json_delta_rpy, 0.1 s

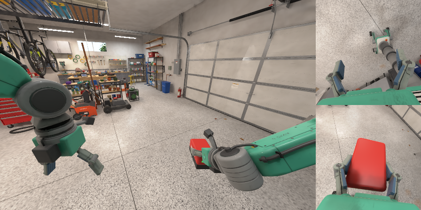R 497 -200 263, 81 0 -59, 0 -100 0, 77. L 337 227 352, 0 0 -100, 0 -100 0, 116. Base. Head 0 22. Camera 137 -1 633, 93 0 -38, 0 -100 0

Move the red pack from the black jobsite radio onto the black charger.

{"right": {"grip": 0.59}}
